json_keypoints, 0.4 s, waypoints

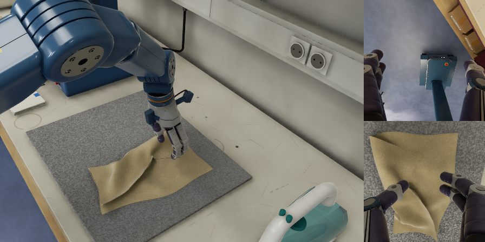R 542 -562 84, 8 -13 -99, -69 -72 4, 51, tips 0 -35 145, 12 33 147, -12 33 147. L 659 225 189, 0 0 -100, 0 -100 0, 126, tips 0 75 145, 12 -74 147, -12 -74 147. Camera -125 -659 698, 78 8 -62, 14 -99 5
{"right": {"points": [532.9, -546.0, 202.6, 566.5, -536.2, 82.5, 517.8, -587.4, 85.5], "thumb": [0.0, -34.6, 145.4], "index": [11.5, 33.2, 146.7], "middle": [-11.5, 33.2, 146.5]}, "left": {"points": [658.8, 225.2, 309.3, 658.5, 152.3, 189.2, 658.5, 298.4, 189.3], "thumb": [0.0, 75.2, 145.4], "index": [11.5, -74.1, 146.5], "middle": [-11.5, -74.1, 146.5]}}

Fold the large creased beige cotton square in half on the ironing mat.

{"right": {"points": [567.3, -566.3, 199.0, 613.6, -560.0, 82.9, 566.2, -612.6, 82.8], "thumb": [0.0, -34.7, 145.3], "index": [11.5, 34.0, 146.7], "middle": [-11.5, 33.9, 146.5]}, "left": {"points": [659.3, 225.3, 309.0, 659.1, 152.3, 189.0, 659.0, 298.4, 189.0]}}
